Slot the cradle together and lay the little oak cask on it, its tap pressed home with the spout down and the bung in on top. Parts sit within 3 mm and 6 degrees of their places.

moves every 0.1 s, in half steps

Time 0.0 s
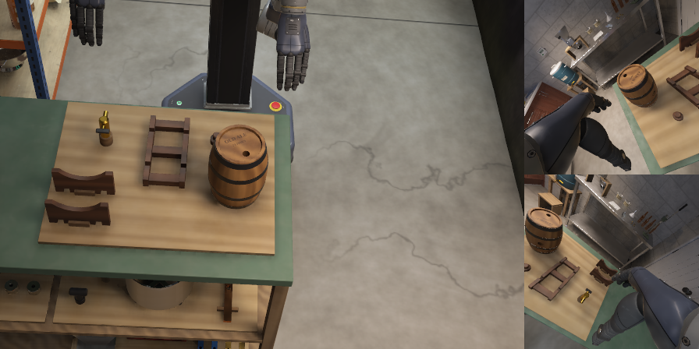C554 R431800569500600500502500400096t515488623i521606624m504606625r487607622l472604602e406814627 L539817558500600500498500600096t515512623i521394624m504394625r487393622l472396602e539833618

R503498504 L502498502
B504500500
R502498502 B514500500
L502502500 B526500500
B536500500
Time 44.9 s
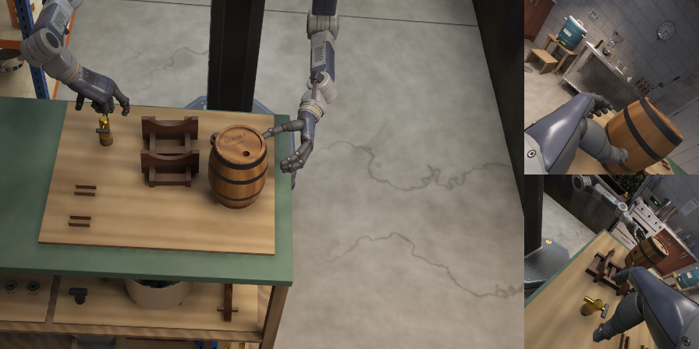C554 R432850547500600500600500500096t515490624i524605624m506605626r490540571l479538566e400821616 L539857527414514451451500587079t515500624i521406625m504406625r488405622l473407608e577864652

Rr500500496l500500496
R502500502t500508501i500496501m500497500r500500498l501500497
R503504504t500516501i500488501m500489500
R501508504i500487501m500489500l500501498
R501514504t500512500i500489500m500489500
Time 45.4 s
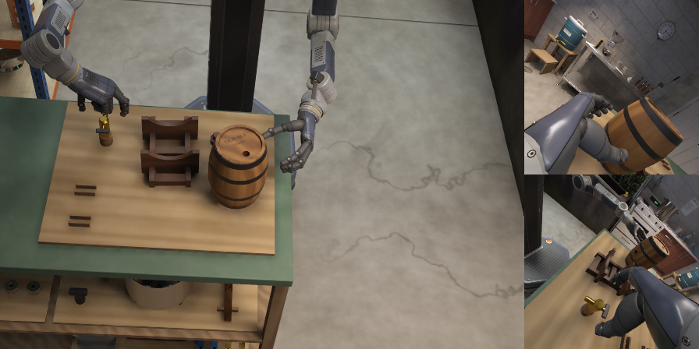C554 R432851548500600500600500500078t515502624i524594626m506597626r490540566l479539560e400822616 L539857527414514451451500587079t515500624i521406625m504406625r488405622l473407608e577864652

R501518504t500513500i500490500m500489500
R503524504t500508500i500489500m500489500
R503528504t500507500i500489500m500488500
R501528504t500504500i500496500m500494500
R501526504i500495500m500495500
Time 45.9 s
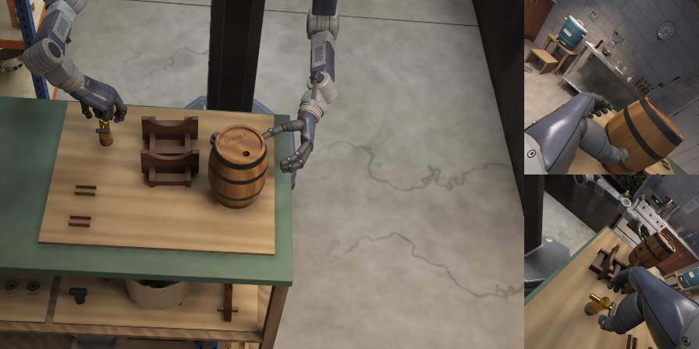C554 R432858548500600500600500500051t515514624i524580626m506581626r490540566l479539560e401825618 L539857527414514451451500587079t515500624i521406625m504406625r488405622l473407608e577864652

R500522502t500499500i500499500m500499500
R502520502t501506499i499494499m500495499r500500499l500500499
R503518504t500501500i500499500m500497500r500500499l501500500
R503514504t500507499i500496499m500496499l500500499
R502510502t500499500i500501500m500501500r500500501l500500501e498498500
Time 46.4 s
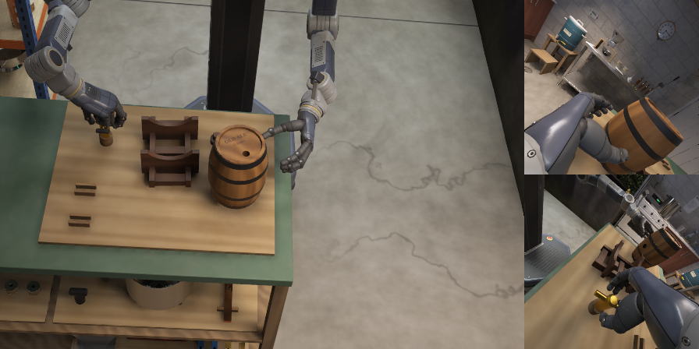C554 R432864548500600500600500500043t515518624i524576625m506576625r490540566l479539559e403828618 L539857527414514451451500587079t515500624i521406625m504406625r488405622l473407608e577864652

R502506502i500501500m500501500
L500498502
R502500502
hold
hold
Rt500504500i500496500m500496500
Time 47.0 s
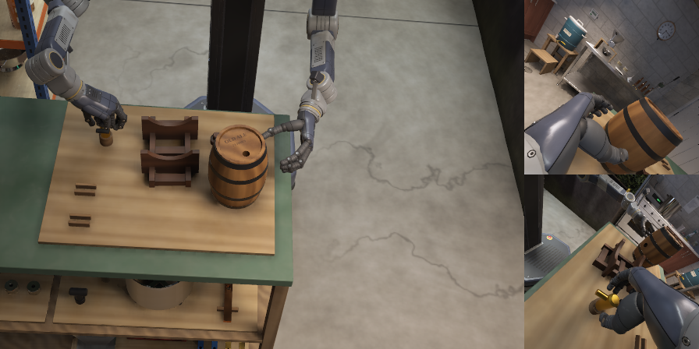C554 R432865548500600500600500500044t515518624i524576625m506577625r490540567l478539560e402828619 L539857527414514451451500587079t515500624i521406625m504406625r488405622l473407608e577865652

Ri500495500m500495500
Rt500504500i500495500m500495500
Rt500503500i500495500m500495500
Rt500503500i500495500m500495500
Rt500503500i500495500m500495500
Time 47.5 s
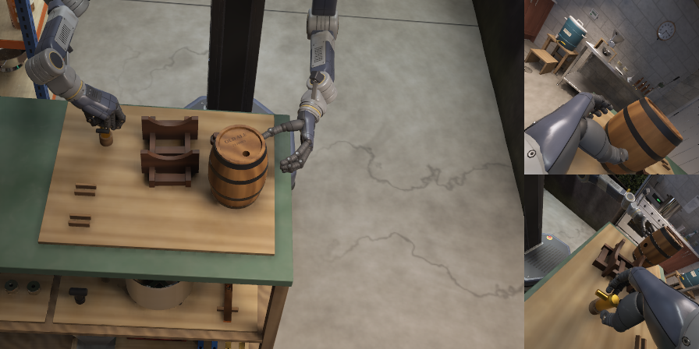C554 R432865548500600500600500500032t515523624i524569625m506570625r490540567l478539560e402828619 L539857527414514451451500587079t515500624i521406625m504406625r488405622l473407608e577865652

Rt500503500i500495500m500495500
Rt500503500i500495500m500495500
Rt500503500i500495500m500495500
Rt500503500i500495500m500495500
Rt500504500i500495500m500501500
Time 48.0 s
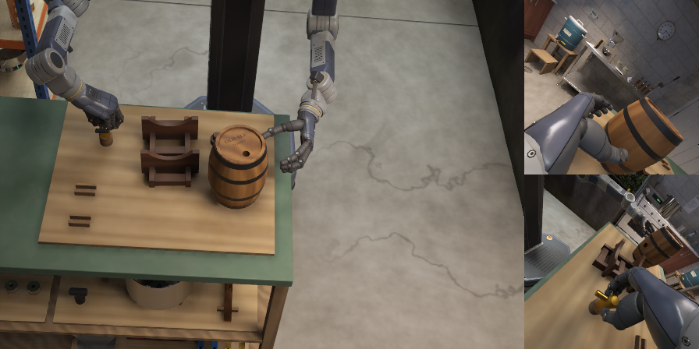C554 R432865548500600500600500500021t516526624i524562626m506563626r490540567l478539560e402828619 L539857527414514451451500587079t515500624i521406625m504406625r488405622l473407608e577865652

Rt499499500
Rt500510497i499495498m500494497r500500498l501500498
Rt502519494i498491496m500489496r500500497l501500497
Rt502513497i499495498m500492498
Rt502515496i499493497m499492497r500500497l501500497
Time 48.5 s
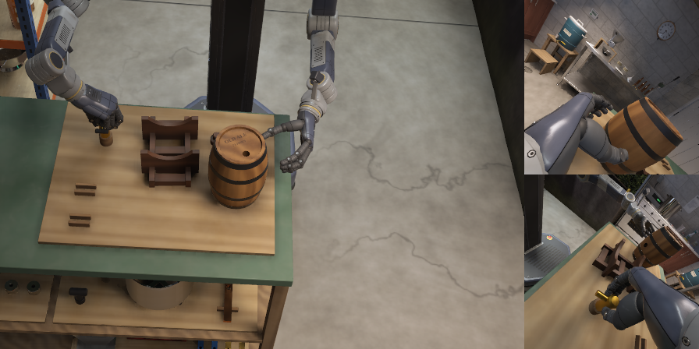C554 R432865548500600500600500500017t515528624i524560625m507562625r490540564l479539558e402828619 L539857527414514451451500587079t515500624i521406625m504406625r488405622l473407608e577865652

Rt502518495i498492497m499491497r500500497
R501498504t502520494i498491497m499490496r500500497l500500498
Rt502521494i498490497m500489496r500500497l500500498
Rt502521493i499489496l500500498
Ri498488496m500488495r500501497l500501498
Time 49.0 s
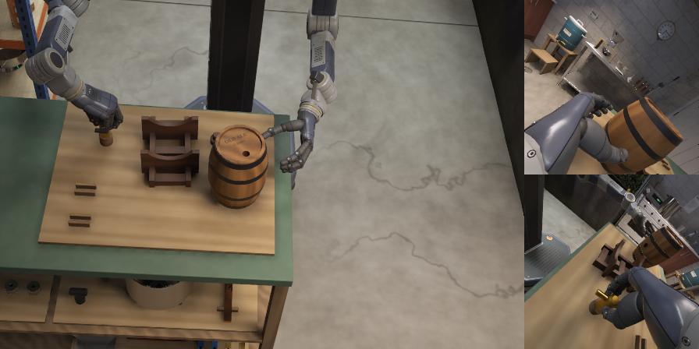C554 R432865548500600500600500500017t516529624i524560625m506562625r490540560l479539554e402828619 L539857527414514451451500587079t515500624i521406625m504406625r488405622l473407608e577865652

R502496502t502522493l500501498
R502494502t502523492r500501498l500501498
R502490502
R500486502t502524491i498488495m499487494r499501499l500501499
R500482502i498487495l500501499
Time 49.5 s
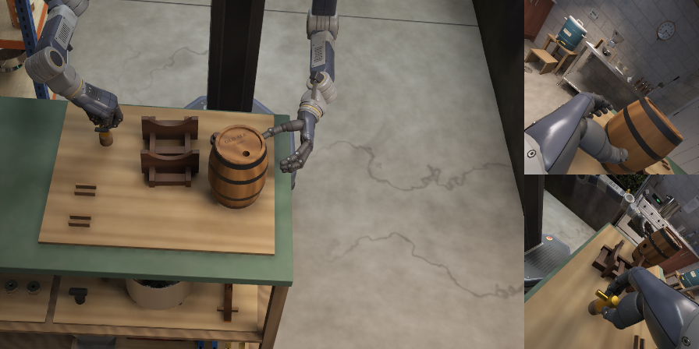C554 R432864548500600500600500500016t516529624i523560625m506562625r490541557l478541552e402827619 L539857527414514451451500587079t515500624i521406625m504406625r488405622l473407608e577865652

R502480502t502525491
R502476502t502526490m500486493r500501499
R501472504t502527489i497486494m500485493
R501470504r500502499
R502470502
